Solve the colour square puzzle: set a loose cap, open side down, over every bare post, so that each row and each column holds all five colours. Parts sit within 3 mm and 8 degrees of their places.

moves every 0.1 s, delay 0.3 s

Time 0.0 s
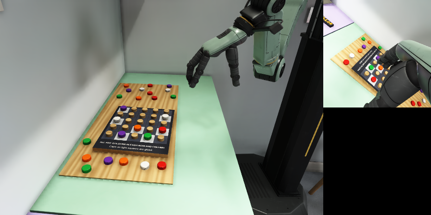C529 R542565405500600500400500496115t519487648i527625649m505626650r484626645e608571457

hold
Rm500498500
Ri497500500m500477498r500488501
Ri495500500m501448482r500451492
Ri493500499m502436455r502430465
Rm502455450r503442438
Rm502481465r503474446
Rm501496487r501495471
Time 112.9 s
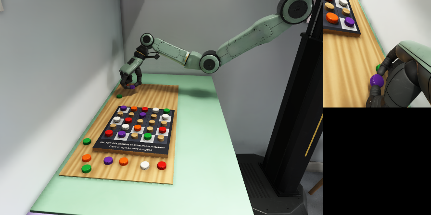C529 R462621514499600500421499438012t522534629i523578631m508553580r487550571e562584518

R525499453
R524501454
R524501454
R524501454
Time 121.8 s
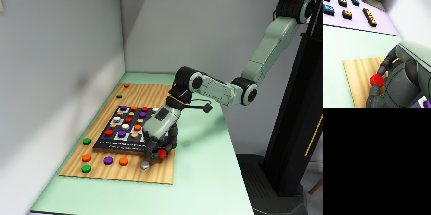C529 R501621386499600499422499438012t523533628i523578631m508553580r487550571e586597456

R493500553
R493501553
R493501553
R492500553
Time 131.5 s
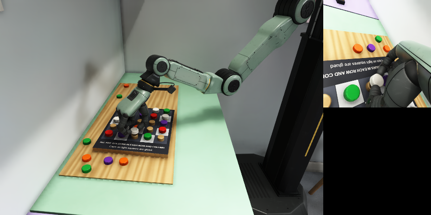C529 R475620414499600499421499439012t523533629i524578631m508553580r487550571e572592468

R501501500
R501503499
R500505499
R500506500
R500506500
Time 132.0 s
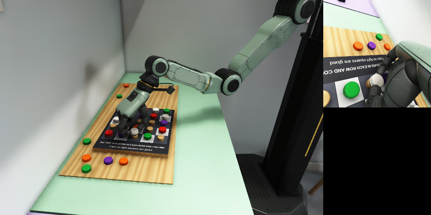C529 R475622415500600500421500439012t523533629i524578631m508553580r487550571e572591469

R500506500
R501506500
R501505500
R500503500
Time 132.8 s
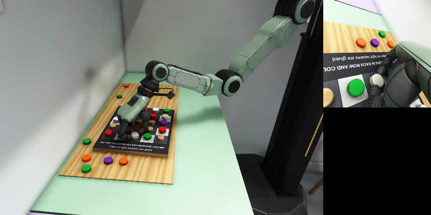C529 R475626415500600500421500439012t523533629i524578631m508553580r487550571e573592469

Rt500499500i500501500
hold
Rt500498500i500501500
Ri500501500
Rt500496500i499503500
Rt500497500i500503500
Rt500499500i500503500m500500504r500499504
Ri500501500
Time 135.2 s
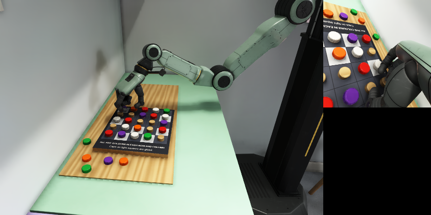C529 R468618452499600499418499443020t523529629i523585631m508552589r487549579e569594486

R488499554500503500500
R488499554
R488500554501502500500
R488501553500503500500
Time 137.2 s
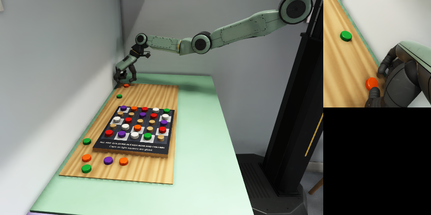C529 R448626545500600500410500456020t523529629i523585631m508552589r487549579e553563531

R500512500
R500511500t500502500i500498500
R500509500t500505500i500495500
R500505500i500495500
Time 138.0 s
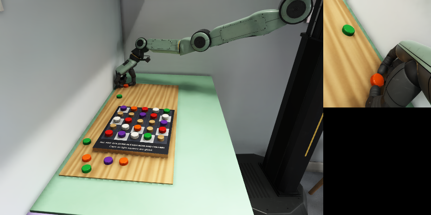C529 R448632545499600500410499455015t523532629i523581630m508552589r487549579e552561532

R502500500t500501499m500500496r500500496
R502496500i500497499
R501491500t500502500m500500496r500500497
R500488500i500497500m500500496r500500497
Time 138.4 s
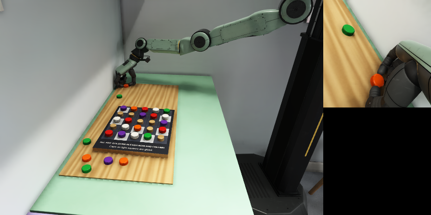C529 R448632545499600500410499456015t522532628i523579630m508552589r487549579e552560532

R500489500t500502500m500500496r500500497
R500492500t500502499m500500497r500501497
R500496500t500503499i501496499
R500498500
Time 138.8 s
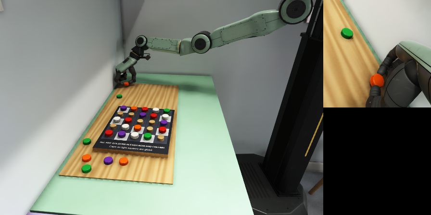C529 R448628545499600500410499456013t522533629i523578630m508553583r487549574e553563531

hold
hold
R500498496
R501495490500499500500
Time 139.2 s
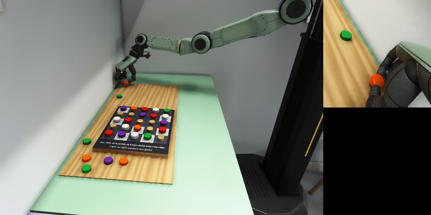C529 R448626545500600500410500456013t522533629i524578630m508553581r487550571e553563531

R502493479500498500500
R502490470500497500500
R504489460500497499500
R504488454500497499500
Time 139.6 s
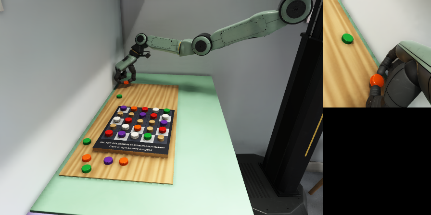C529 R448625542500600500411499455013t522533629i524578630m508553581r487550571e554565530

R505490451500497500500
R505493450499497500500
R505496449499497499500
R504498450500497499500
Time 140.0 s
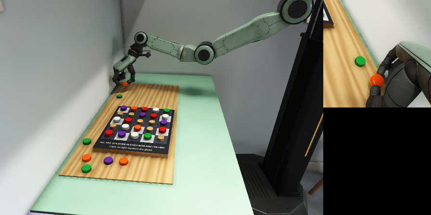C529 R450620524499600500413500451013t522533629i524578630m508553581r487550571e556574521

R504500449500497500500
R504501449499497500500
R504500449
R503500450500498500500
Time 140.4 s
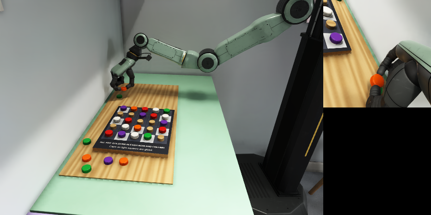C529 R452618501500600500415500447013t522533629i524578630m508553581r487550571e558580510

R503501450500497500500
R503500452499497500500
R504501457499497500500
R503502464500497500500
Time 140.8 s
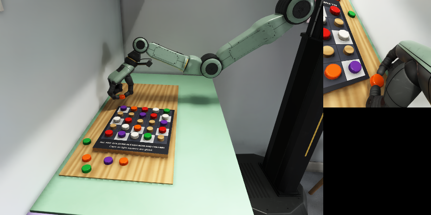C529 R453618478500600500417500444013t522533629i524578630m508553581r487550571e559583499

R503504472500497500500
R502505478
R501506487499498500500
R501505493
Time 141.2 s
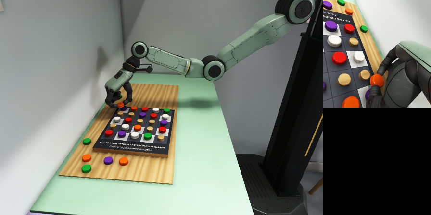C529 R454619460500600500420500440013t522533629i524578630m508553581r487550571e559583490

hold
hold
hold
hold
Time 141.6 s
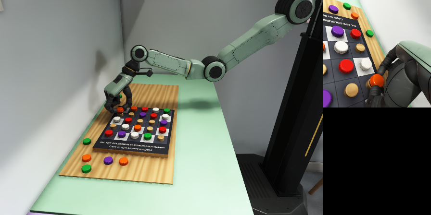C529 R455622455500600499421500438013t522533629i524578630m508553581r487550571e559583488

R500502500
R500503500
R500504500
R500506500
R500507500
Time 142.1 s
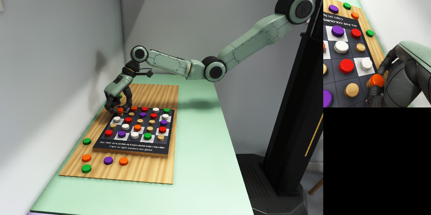C529 R455622455500600499421499438013t522533629i524578630m508553581r487550571e560583488

R500506500
R500505500
R500505500
R500503500501500500500
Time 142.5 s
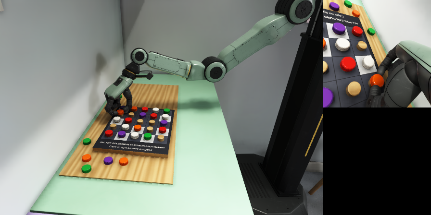C529 R455624455500600499421499438013t522533629i524578630m508553581r487550571e560584488

hold
hold
Rt501502499i500497499
Rt500501500i500499500
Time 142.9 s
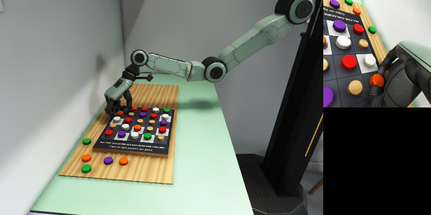C529 R455626455500600499421500438013t522533629i524578630m508553581r487550571e560584488

Rt500499500i500501500
hold
Rt500499500i500501500
Rt500498500i500501500
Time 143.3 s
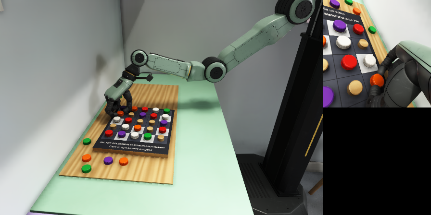C529 R455626455500600500421500438013t523533629i523578631m508553581r487550571e560584487

Rt500496501i500503500
Rt500496500
Rt500495500
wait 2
R501498502t500495501
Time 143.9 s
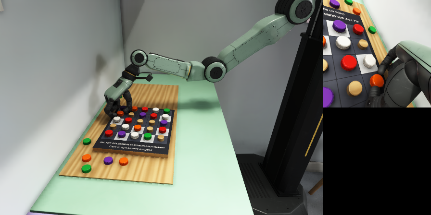C529 R455626455500600500421500438017t523531628i523582631m508553581r487550571e560584487

R502495502
R501491501
R500489501499501501500t500497500i499502500m500500502r500499502
R498490505499504500500t500501500m500500505r500499505
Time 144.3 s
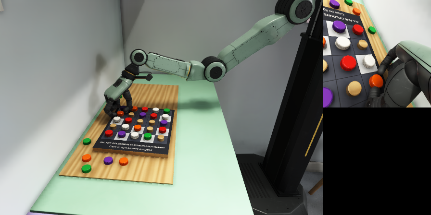C529 R455625455500600500421500438019t522528628i523582631m508553581r487550571e560583487

R498494510500508500500t500502500m500500506r500499506
R497494514500512500500m500500505r500499505
R497495518500516500500t500501500m500500504
R496496522500518500500r500500502
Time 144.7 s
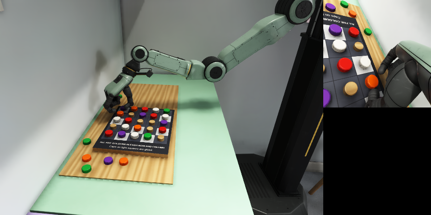C529 R454621457500600499418500442023t522526629i523584631m508552584r487549575e560584488

R496496524501518500500
R495496526501517500500
R495498527500517500500
R495499528500518500500
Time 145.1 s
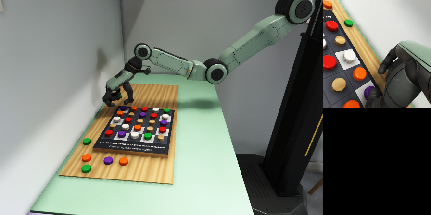C529 R453620464500600499408499461021t522528629i523584631m508552589r487548579e562586489

R495500527501518500500
R495501527501517500500
R495502528501517500500
R495502528501517500500
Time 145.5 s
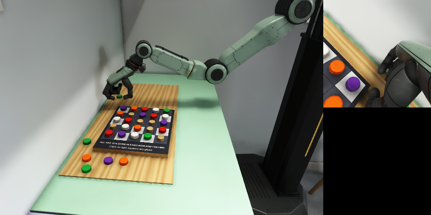C529 R451618478500600499400500491021t522528629i523584631m508552589r487548580e563588491

R495504527501517500500
R496505525500518500500
R496506523500518500500
R496506521501517500500
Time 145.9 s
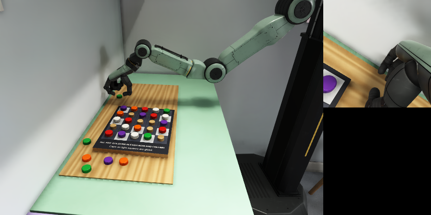C529 R449619491500600499402500518021t522528629i523584631m508552589r487548580e562587493

R496506519501517500500
R497506516501518500500
R498506514501518500500
R498505511501517500500
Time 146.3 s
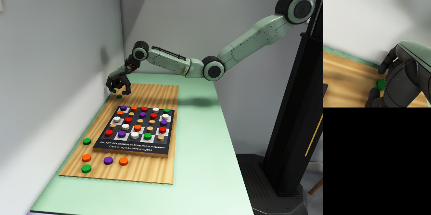C529 R447622501500600499410500544021t522528629i523584631m508552589r487548580e560585494

R498505509501517500500
R498504507501516500500
R499503506501514500500
R500502504500510500500
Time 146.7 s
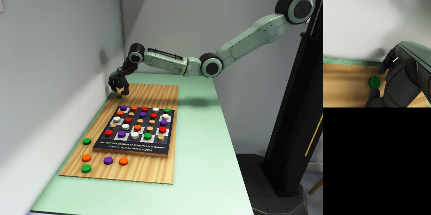C529 R446625507500600500425500567021t522528629i523584631m508552589r487548580e557581494

R500501502500506500500
R500500501501503500500
hold
R500500500500500500500
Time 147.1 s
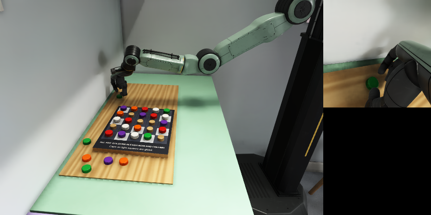C529 R446626509500600500439500580021t522528629i523584631m508552589r487548580e554576492

hold
R500501501
R499505500
R499509500
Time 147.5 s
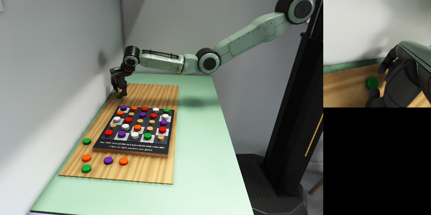C529 R446626509500600500441500581021t522528629i523584631m508552589r487548580e553575492

R499511500
R500511500t500502500i500498500
R500509500t500505500i501495500
R500506500i501495500
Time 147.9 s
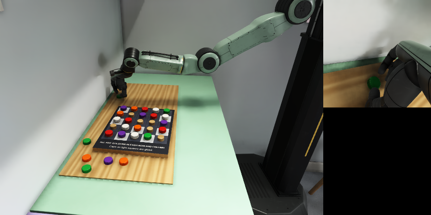C529 R446628510500600500441500581021t522528629i523584631m508552589r487548580e553575492

Rt500504500i501495500
Ri500495500
Rt500498500i499500500
Rt500499499i500498499m500500499r500500499
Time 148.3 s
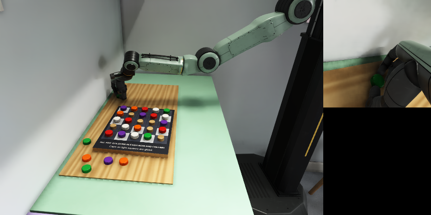C529 R445632510500600500441499581015t522532629i523580630m508552589r487548580e553575492

R501499500t500501499m500500496r500500496
R501495500i500497499
R500491500t500503499i500497499m500500496r500500496
R500488500m500500496r500500497
R500488500m500500496r500501497
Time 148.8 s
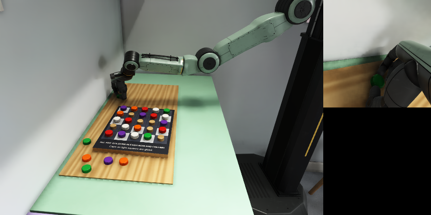C529 R446632510500600500441500581014t522532629i523578630m508552588r487549578e553575492

R500491500i500496499m500500497
Rr500501498
R500499500
hold
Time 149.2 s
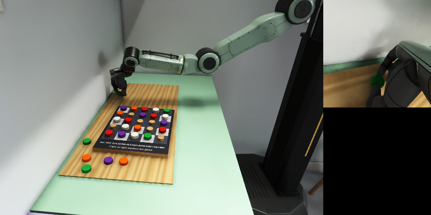C529 R446627510500600500441499581012t522533628i523578630m508552582r487549573e553575492

hold
R502497496
R505494490
R508491480
R512489470500499500500
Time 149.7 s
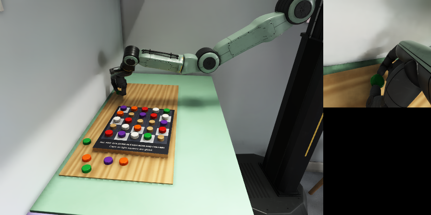C529 R446626509500600500441500581012t522533628i523578630m508552581r487550571e553575492

R516488460
R519489454
R521492452
R522495451
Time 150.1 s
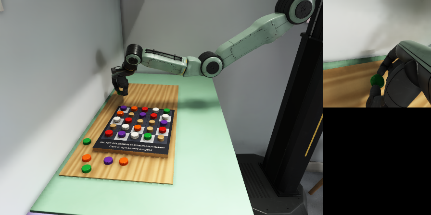C529 R450622499499600500440499580012t522533628i523578630m508552581r487550571e556578488

R521498451500499499500
R520500452
R518502457
R516503463
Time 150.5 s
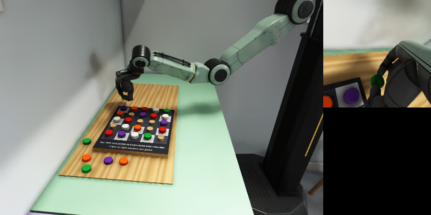C529 R458619480499600500440499580012t522533628i523578630m508552581r487550571e561583478

R513504470500499499500
R509505477
R506506486
R503506494499500500500
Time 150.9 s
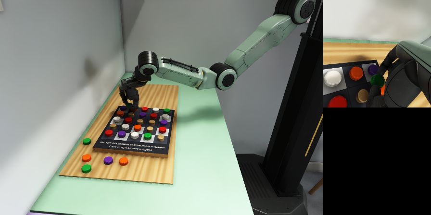C529 R467619459499600501439499579012t522533628i523578630m508552581r487550571e566585469

hold
hold
hold
hold
